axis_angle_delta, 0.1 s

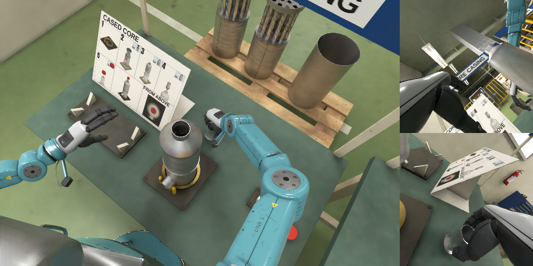R 603 -202 74, 0 0 -100, 79 62 0, 46, tips 15 15 125, 21 77 125, 4 77 125. L 452 105 250, 69 -54 -49, -35 35 -87, 96, tips 15 12 123, 21 -106 124, 4 -106 126. Base. Camera 150 -188 956, 43 3 -90, 19 -98 6

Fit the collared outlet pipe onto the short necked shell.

right gripper: 3.8; thumb: 0.0 0.4 0.0; index: 0.0 -0.5 0.0; middle: 0.0 -0.5 0.0
left position: 0.0 0.0 0.0; thumb: 0.0 0.0 0.0; index: 0.0 -0.1 0.0; middle: 0.0 0.0 0.0
base: 0.0 0.0 0.0
